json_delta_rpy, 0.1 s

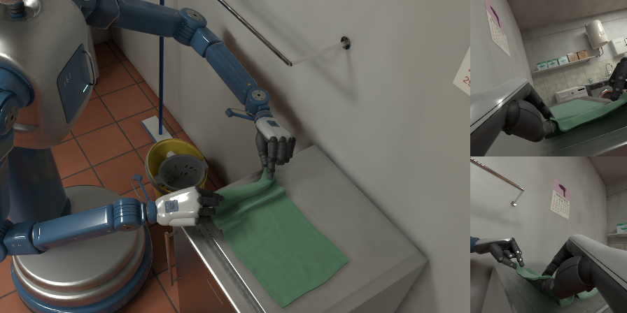R 645 -129 907, 65 55 -52, 68 -12 73, 0, tips 21 52 178, 25 72 178, 9 64 88, -14 62 79, -32 60 71. L 784 17 903, 18 -75 -64, -56 46 -69, 0, tips 18 -55 177, 24 -73 178, 9 -64 89, -15 -61 79, -31 -59 72. Camera 846 -1044 2176, -11 65 -75, 98 22 4

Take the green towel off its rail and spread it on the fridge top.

{"right": {"position": {"x": -8.3, "y": 8.1, "z": -1.7}, "rotation": {"roll": 0.3, "pitch": -0.4, "yaw": 2.3}, "thumb": {"thumb_x": 0.4, "thumb_y": 2.8, "thumb_z": -1.4}, "index": {"index_x": 0.5, "index_y": -2.7, "index_z": -1.5}}, "left": {"position": {"x": -9.8, "y": 9.1, "z": -1.9}, "rotation": {"roll": 0.4, "pitch": -0.3, "yaw": 1.4}}}
